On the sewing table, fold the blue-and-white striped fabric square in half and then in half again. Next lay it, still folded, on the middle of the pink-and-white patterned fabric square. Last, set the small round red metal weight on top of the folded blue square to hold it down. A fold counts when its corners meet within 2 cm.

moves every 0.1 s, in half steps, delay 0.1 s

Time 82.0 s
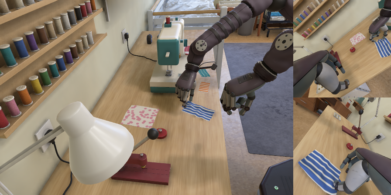C533 R534659479497600505445503416023t515514640i515570641m507535580r491532570l478532563e625556506 L561617403500600500598500482008t515476639i515440641m507465580r491468570l478468562e628580314

R503526501501498502500
R503520501
R503518501
R502512499
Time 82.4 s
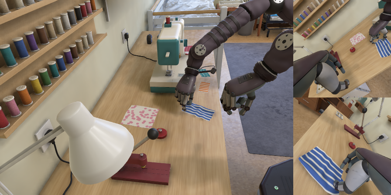C533 R534663479497600505446503416023t515514640i515570641m507535580r491532570l478532563e624559506 L561617403500600500598500482008t515476639i515440641m507465580r491468570l478468562e628580314

R502508499
hold
Rt500505500i500496500
hold
Rt500505500
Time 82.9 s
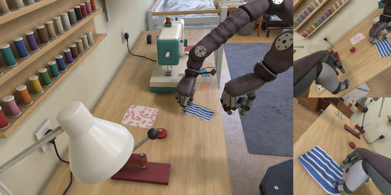C533 R534664478496600505446502416020t515517640i515568640m507535580r491532570l478532563e624559506 L561617403500600500598500482008t515476639i515440641m507465580r491468570l478468562e628580314

Rt500504500i500495500
Rt500504500
Rt500504500i501495500
Rt500501500i501499500m500500499
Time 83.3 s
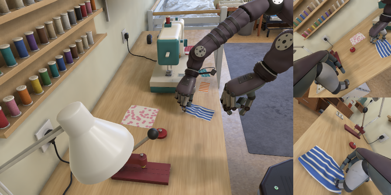C533 R533664478496600505446502416012t515522640i515564640m507535580r491532570l478532563e624559506 L561617403500600500598500482008t515476639i515440641m507465580r491468570l478468562e628580314

Rt500505499i501494499m500500498r500500499l500500498
Rt501509498i501491498m500500496r500500496l500500497
Rm500500496l500500497
Rt500507498i500493498m500500496r500500496l500500497
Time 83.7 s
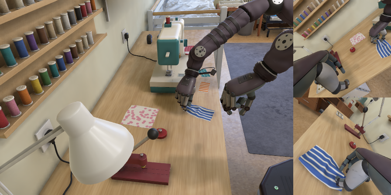C533 R534664479496600505446503416001t516529638i516556639m507535577r491532566l478532560e624559506 L561617403500600500598500482008t515476639i515440641m507465580r491468570l478468562e628580314

Rt500503500i500498500m500500496r500501496l500501497
Rt500500501i500500501m500500496l500501497
Rt500498501i500502501m500500496r500501497l500501497
Rm500501498r500501499l500501498
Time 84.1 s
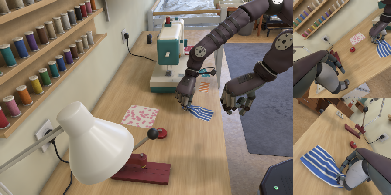C533 R534664479497600505446503416000t515532638i516554639m507535571r491533562l478533557e624559506 L561617403500600500598500482008t515476639i515440641m507465580r491468570l478468562e628580314

Rt500498501m500500501r500500501l500501500
Ri499501501m500500503r500500503l500500502
R503496501498500501500t500498501i499502501m500500504r500499504l500499503
R503490501496500501500m500500504l500499503
R503488503494500502500t500502499i500497499m500500502
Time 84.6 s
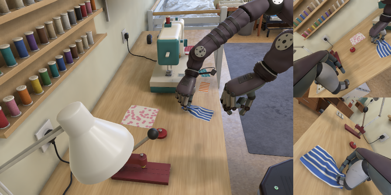C533 R534664478497600505446502416000t515530639i515556640m507535574r491533565l478533558e624559507 L561617403500600500598500482008t515476639i515440641m507465580r491468570l478468562e628580314

Rt500506499i501493498m500500497r500501498l500501498
R503494501r500501497
Rm500500496r500501497l500501497
Rt500503499i500497499m500500496r500501497l500501497
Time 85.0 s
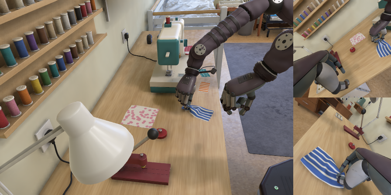C533 R534663479496600503446500416000t515535638i516551638m507535572r491534563l478533557e625559508 L561617403500600500598500482008t515476639i515440641m507465580r491468570l478468562e628580314

Rr500501497
Rm500501497r500501497l499501497
Ri500497500m500501498r500501497
R503494501m500501498l499501498
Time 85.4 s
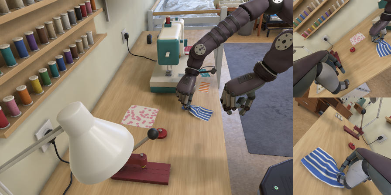C533 R534663479496600503446500416000t515535638i516550638m507536568r491535560l477535553e625559508 L561617403500600500598500482008t515476639i515440641m507465580r491468570l478468562e628580314

R503484503m500501498r500501498
R506474506t501504500i501496499
R509466510
R511460513
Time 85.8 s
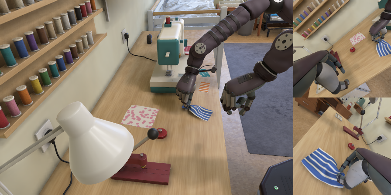C533 R534660479496600503446500416000t515535639i516550639m507537566r491536557l477535552e626557508 L561617403500600500598500482008t515476639i515440641m507465580r491468570l478468562e628580314

R511458515t500505498i500495498
R511466513
R507478508
Rt501506499
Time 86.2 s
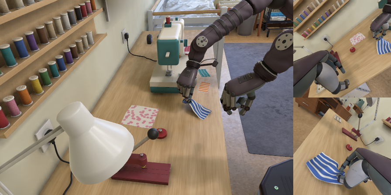C533 R536654481496600503446500416000t515535638i515550639m507537565r491536557l477535552e629553509 L561617403500600500598500482008t515476639i515440641m507465580r491468570l478468562e628580314

hold
hold
R503498501
hold
Ri501494498
hold
R503498501
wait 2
R504488494500498500500
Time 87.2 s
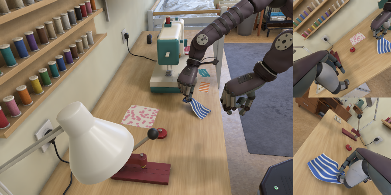C533 R536653482496600503446500416000t515535639i515550640m507537565r491536557l477535552e629553510 L561617403500600500598500482008t515476639i515440641m507465580r491468570l478468562e628580314

R506478487500496500500
R510464478499492498500
R512458471499490496500
R513454469497488497500
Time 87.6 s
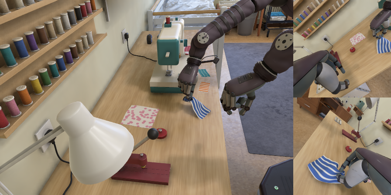C533 R537650479496600503449500414000t515535639i515550640m507537565r491536557l477535552e630551508 L561617403500600500598500482008t515476639i515440641m507465580r491468570l478468562e628580314

R514452466497488497500
R513454469497488497500
R514456470499490496500
R511464475499490496500
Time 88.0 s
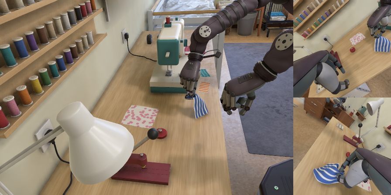C533 R539642473498600501455500411000t515535639i515550640m507537565r491536557l477535552e631548507 L561617403500600500598500482008t515476639i515440641m507465580r491468570l478468562e628580314

R508470480
R505482490499496498500
hold
R504496499
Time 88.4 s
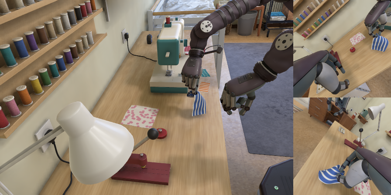C533 R540637470500600500458500409000t515535639i515550640m507537565r491536557l477535552e632547506 L561617403500600500598500482008t515476639i515440641m507465580r491468570l478468562e628580314

hold
hold
hold
hold
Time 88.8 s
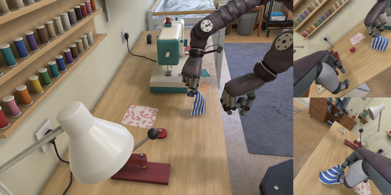C533 R540637470500600500458500409000t515535639i515550640m507537565r491536557l477535552e632547506 L561617403500600500598500482008t515476639i515440641m507465580r491468570l478468562e628580314

hold
hold
hold
hold
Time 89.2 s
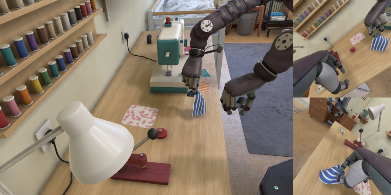C533 R540637470500600500458500409000t515535639i515550640m507537565r491536557l477535552e632547506 L561617403500600500598500482008t515476639i515440641m507465580r491468570l478468562e628580314

hold
hold
hold
hold
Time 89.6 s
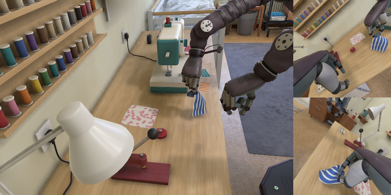C533 R540637470500600500458500409000t515535639i515550640m507537565r491536557l477535552e632547506 L561617403500600500598500482008t515476639i515440641m507465580r491468570l478468562e628580314

hold
hold
hold
hold
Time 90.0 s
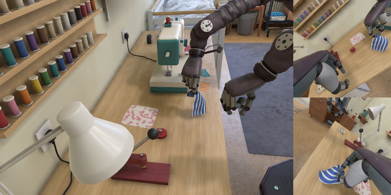C533 R540637470500600500458500409000t515535639i515550640m507537565r491536557l477535552e632547506 L561617403500600500598500482008t515476639i515440641m507465580r491468570l478468562e628580314

hold
R513490494500492500500
R525482486500486500500
R541480478500486500500
R550484473
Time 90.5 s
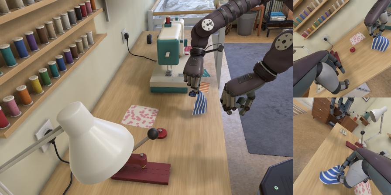C533 R544635468500600501464500407000t515535639i515550640m507537565r491536557l477535552e633545506 L561617403500600500598500482008t515476639i515440641m507465580r491468570l478468562e628580314

R552490471
R542498474
R524508484
R506518492
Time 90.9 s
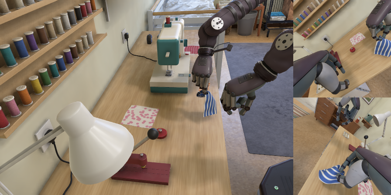C533 R551635463500600501465501406000t515535639i515550640m507537565r491536557l477535552e638540506 L561617403500600500598500482008t515476639i515440641m507465580r491468570l478468562e628580314

R488524502
R473528507
R464532512
R457538512498500501500
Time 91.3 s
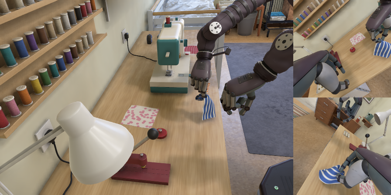C533 R547640464500600501465501406000t515535639i515550640m507537565r491536557l477535552e633545506 L561617403500600500598500482008t515476639i515440641m507465580r491468570l478468562e628580314

R456542514491500505500
R457548516483500507500
R462552520476500510500
R468554519468500512500
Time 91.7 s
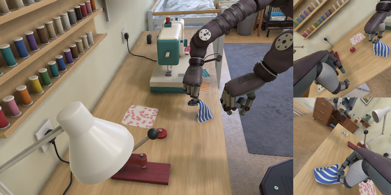C533 R539648466497600493465492407000t515535639i515550640m507537565r491536557l477535552e627555509 L561617403500600500598500482008t515476639i515440641m507465580r491468570l478468562e628580314

R474552519464500518500e487582565
R479550519461502523500
R485546519460504525500
R492542520460504527500
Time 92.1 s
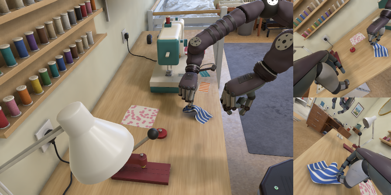C533 R534657468486595471467468411000t515535639i515550640m507537565r491536557l477535552e626570521 L561617403500600500598500482008t515476639i515440641m507465580r491468570l478468562e629580314

R497534518460504525500
R501528516463504522500
R502520514468504517500
R502512512472502511500
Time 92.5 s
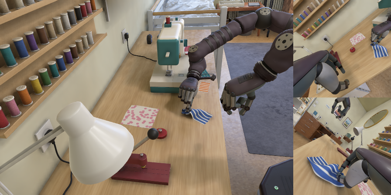C533 R533662470473583452471445421000t515535639i515550640m507537565r491536557l477535552e629585533 L561617403500600500598500482008t515476639i515440641m507465580r491468570l478468562e629580314

hold
R501500504490500503500
R503500501
hold
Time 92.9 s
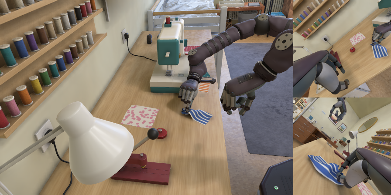C533 R533663470470578446472438426000t515535639i515550640m507537565r491536557l477535552e631591536 L561617403500600500598500482008t515476639i515440641m507465580r491468570l478468562e628580314

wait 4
R501498497
hold
hold
hold
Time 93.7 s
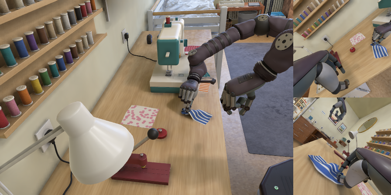C533 R533663470470578445472438426000t515535639i515550640m507537565r491536557l477535552e630591536 L561617403500600500598500482008t515476639i515440641m507465580r491468570l478468562e628580314

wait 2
Lt517494501i500490502m500500503r500500502
Lt546471492i501450500m498487541r500502519l500502508
Lt558447474i505424487m495433565r496471560l496494535
Lt540431455i510420469m497377537r492407560l486449556
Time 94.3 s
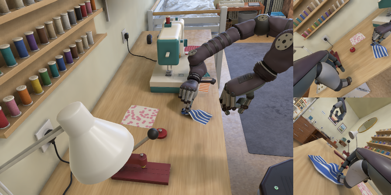C533 R533663470470578445472438426000t515535639i515550640m507537565r491536557l477535552e630591536 L561617403500600500598500482010t549460638i515408644m505462607r491471583l478470568e628580314

Lt500431449i511451471m500381492r492379523l482407533
Lt482455467m502432470r495402479l485405495
Lt487482487i502496496m501486489r499466483l494455485
Lt499502503i496514512m500510508r500494495l501489492
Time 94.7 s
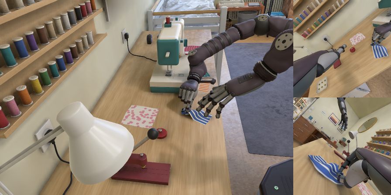C533 R533663470470578445472438426000t515535639i515550640m507537565r491536557l477535552e630591536 L561617403500600500598500482030t564383583i527343613m504332619r482346618l459373605e628580314

Lt500518512i489549531m499559526r501526515l501509506
Lt489534516i489582532m500611501r505587514l504545515
Lt474548509i494591514m502612453r508616471l513588492
Lt465551495i499559500m503566441r507588440l516582459
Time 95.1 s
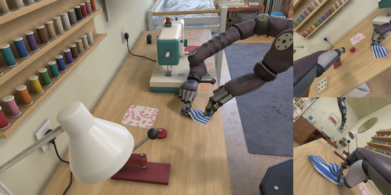C533 R533663470470578445472438426000t515535639i515550640m507537565r491536557l477535552e630591536 L561617403500600500598500482000t556407598i515408647m503426638r486408638l462402618e628580314

Lt472538492i501530494m502518463r504533442l512545446
Lt484518496i501510497l505509466
Lt493507497i500507498m500501497r500499491
Lt497503498m500501497l500500496
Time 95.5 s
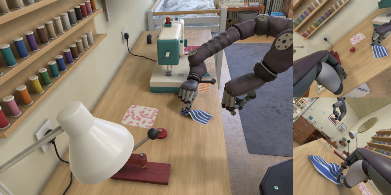C533 R533663470470578445472438426000t515535639i515550640m507537565r491536557l477535552e630591536 L561617403500600500598500482000t524451592i516454642m506465586r491469573l478468565e628580314

Lm500501497l500500498
L490506509503506503500t499501499m500500497
L475516521511514507500e488538502
L453530536518526511500m500500498e480570502
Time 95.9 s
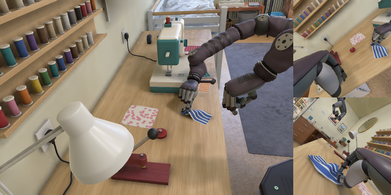C533 R533663470470578445472438426000t515535639i515550640m507537565r491536557l477535552e630591536 L560618404499600501598501480000t522453589i515457641m506466582r491468570l478468563e628582314

L438540549524536515500m500499498
L429550561529544518500
L427554567532548521500
L428556571533550523500
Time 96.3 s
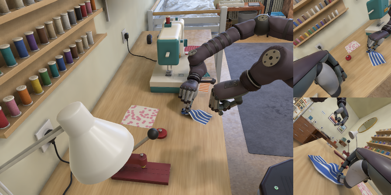C533 R533663470470578446472438426000t515535639i515550640m507537565r491536557l477535552e630591536 L549625414493598516591513460000t522453589i515457641m506465580r491468570l478468562e624598315

L433558574535550523500e476608531
L438558576535550523500e473600540
L443560577535550523500
L450558579535550524500
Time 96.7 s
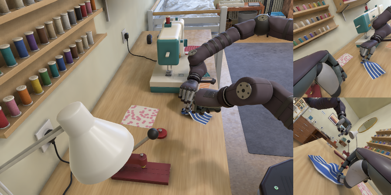C533 R533663470470578446472438426000t515535639i515550640m507537565r491536557l477535552e631591536 L537635428489592537572533439000t522453589i515457641m506465580r491468570l478468562e619615322

L455556577535548523500e466576563
L460556580535548523500e464596585
L464556583534548521500e463612613
L472554583532546521500
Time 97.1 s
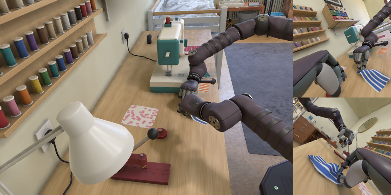C533 R533663470470578446472438426000t515535639i515550640m507537565r491536557l477535552e631591536 L529645442492581558547554430000t522453589i515457641m506465580r491468570l478468562e613630335

L481552579529542518500e465570620
L491544570521530514500e469530592
L496532558e472498557
L498520539e482488529
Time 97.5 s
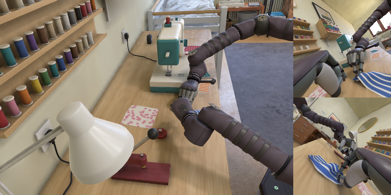C533 R533663470470578446472438426000t515535639i515550640m507537565r491536557l477535552e631591536 L525653457500571571525568431000t522453589i515457641m506465580r491468570l478468562e607638352

hold
L502502506
hold
hold
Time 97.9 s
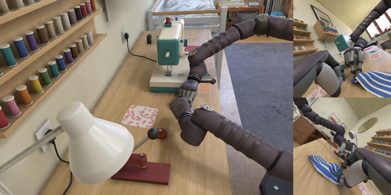C533 R533663470470578445472438426000t515535639i515550640m507537565r491536557l477535552e631591536 L525655460500570571524569432000t522453589i515457641m506465580r491468570l478468562e606637353

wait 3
L502504514499502492500
R502500499 L504512526497502484500
R502502499 L506522532496502480500
R502504499 L508528525496500480500
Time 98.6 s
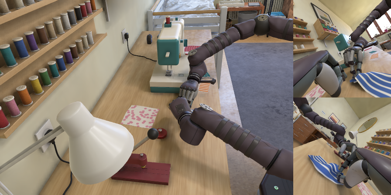C533 R533663470470578445472438426000t515535639i515550640m507537565r491536557l477535552e631591536 L526657463505571571527567431000t522453589i515457641m506465580r491468570l478468562e605636356

L507530515
L507528508500500494500
L505524503
L504518499
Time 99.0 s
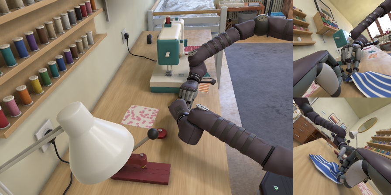C533 R533663470470578445472438426000t515536639i515550640m507537565r491536557l477535552e631591536 L527662466510571570532564430000t522453589i515457641m506465580r491468570l478468562e604637358

L504514499e496494501
L501512497e496490499
hold
hold
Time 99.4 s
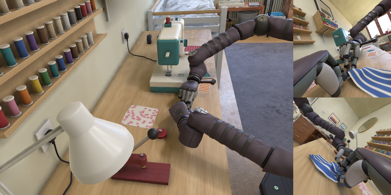C533 R533663470470578445472438426000t515536639i515551640m507537565r491536557l477535552e631591536 L527665466510571570532564430000t522453589i515457641m506465580r491468570l478468562e604636358

L502500499
Li500501499
hold
Rt500507498i501492497
R502498499t501509497i502490496 L502504499
R502496499 L502508499
R503490501t501510497
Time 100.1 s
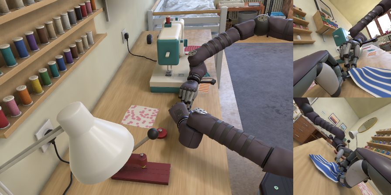C533 R533663470470578445472438426000t515536639i516550640m507537565r491536557l477535552e631591536 L527665466510571570532564430000t522453589i515457641m506465580r491468570l478468562e604636358

R501482504 Li500502499
R502476506
R503472510
R503474510 Li501503499
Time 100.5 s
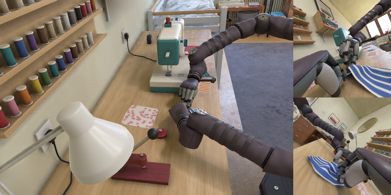C533 R533660471470578446472438426000t516536639i516550640m507537565r491536557l477535552e631589536 L527665466510571570531565431000t522453589i515456641m506465580r491468570l478468562e604636358

R503476510
Li501504499
Li500504499
R503496501
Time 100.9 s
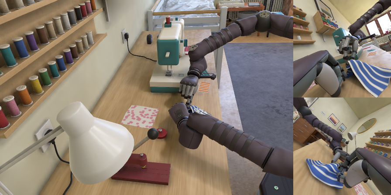C533 R533657472470578445472438426000t516536639i516550640m507537565r491536557l477535552e632587537 L527665466510571570532565431000t522453589i516456641m506465580r491468570l478468562e604636358

Li500504499
Li500504499
Li500505499
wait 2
R501498502 L501506502i500503499
R499498503500502500500 L499502503
R493500504500506500500 L494502506
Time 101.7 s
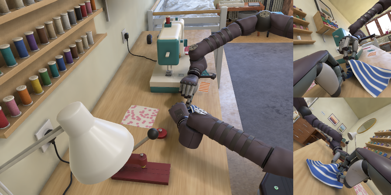C533 R533657473470578446472438426000t516536639i516550640m507537565r491536557l477535552e632587537 L527665466510571570531565430000t522453589i515458641m506465580r491468570l478468562e604636358

R488500508500510500500 L487502511i500502499
R480500511500516500500 L478504516i500501499
R477502514500520500500 L471504522
R473502515501524502500 L466504524i500500499
